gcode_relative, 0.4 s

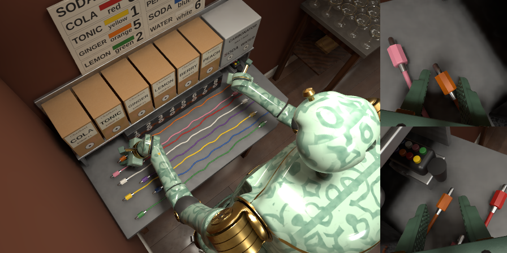R 535 -318 63, 43 -48 -76, -75 -66 0, 40. L 538 326 20, 39 51 -76, 80 -61 0, 36. Base. Camera 54 369 1212, 33 -27 -90, -61 -79 2

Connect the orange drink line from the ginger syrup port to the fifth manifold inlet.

T2 G91 G1 X-11.0 Y1.9 Z0.1 A-0.2 B-0.1 C10.7 S39.1
